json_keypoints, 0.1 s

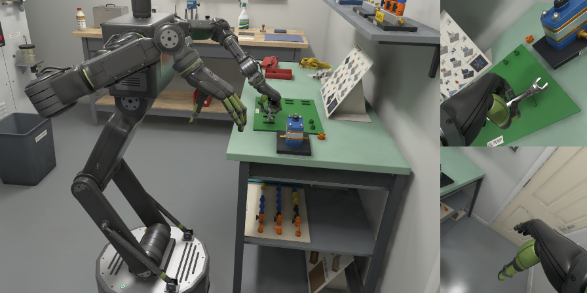R 342 -450 1137, 1 -1 -100, 100 0 1, 96, tips 15 -12 123, 21 106 124, 4 106 125, -13 107 122, -28 104 102. L 480 251 895, -1 1 -100, -100 -3 1, 0, tips 18 -34 107, 19 -53 106, 6 -43 66, -10 -40 59, -21 -38 54. Base. Camera 453 -1288 1489, -11 89 -44, 99 13 2
{"right": {"points": [341.0, -449.4, 1256.6, 283.9, -450.6, 1136.2, 399.9, -450.4, 1137.1], "thumb": [15.0, -12.0, 123.1], "index": [21.1, 105.7, 124.2], "middle": [4.0, 106.3, 125.3], "ring": [-12.5, 106.7, 121.6], "little": [-28.1, 104.4, 102.2]}, "left": {"points": [480.4, 250.6, 1014.6, 469.7, 250.9, 894.6, 489.7, 251.5, 894.5], "thumb": [17.7, -33.7, 107.1], "index": [19.3, -53.2, 105.8], "middle": [6.4, -43.5, 66.1], "ring": [-9.7, -40.0, 59.3], "little": [-20.9, -37.8, 54.3]}, "base": [0.0, 0.0, 0.000]}

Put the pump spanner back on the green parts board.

{"right": {"points": [340.7, -449.1, 1256.7, 283.7, -450.4, 1136.3, 399.7, -450.2, 1137.2]}, "left": {"points": [479.3, 250.1, 1008.7, 470.0, 250.8, 888.6, 490.0, 251.6, 888.8], "thumb": [17.7, -35.3, 105.5], "index": [19.8, -50.2, 104.1], "middle": [6.3, -43.5, 66.5], "ring": [-9.8, -40.0, 59.2], "little": [-21.3, -37.8, 54.3]}, "base": [0.0, 0.0, 0.001]}
